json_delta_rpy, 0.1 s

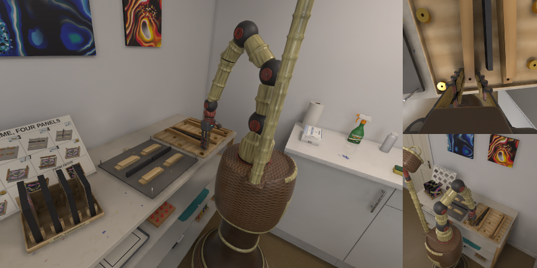R 367 -115 893, 0 0 -100, -9 -100 0, 30. Base. Camera -107 872 1515, 41 -79 -45, -86 -50 10

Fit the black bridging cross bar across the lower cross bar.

{"arm": {"position": {"x": -0.1, "y": 0.1, "z": 3.3}}}
